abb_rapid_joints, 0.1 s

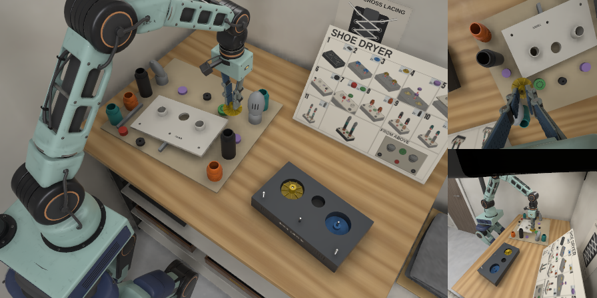R joints 14 33 1 90 0 57 -5, 555 -121 919, 0 1 -100, 14 99 1, 17. Torso joints 305. Base. Camera -115 -528 1746, 49 33 -81, 52 -86 -4
MoveAbsJ [14.1,33.4,1.3,89.8,-0.2,56.7,-4.7], vmax, fine, tool0;
g_MoveTo 17.0;
Set_torso [305.0];
Set_base [0.0,0.0,0.0];

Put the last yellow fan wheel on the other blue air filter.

MoveAbsJ [19.3,32.7,0.6,90.9,0.0,56.5,-10.5], vmax, fine, tool0;
g_MoveTo 7.8;
Set_base [-0.1,-0.1,0.0];
